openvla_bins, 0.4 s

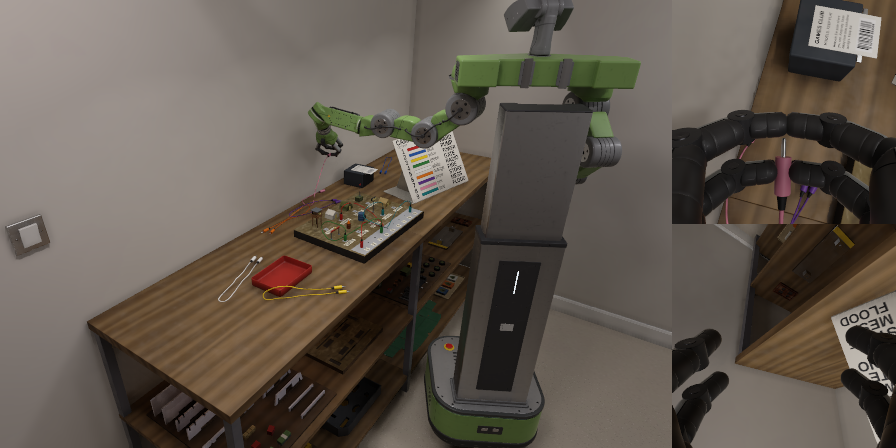R 804 -311 2105, -5 46 89, -100 4 -8, 90, tips 19 -53 147, 18 53 146, -18 53 147, -18 -53 147. L -20 -327 2151, 20 52 83, 93 17 -32, 0, tips 19 7 130, 18 -4 130, -18 -12 128, -18 11 129. Base. Camera 921, 0 -89 -47

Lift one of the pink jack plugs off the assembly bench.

128 121 124 128 128 128 182 128 128 128 128 128 128 128 128 128 128 128 128 128 121 125 128 128 128 0 128 128 128 128 128 128 128 128 128 128 128 128 128 128 128
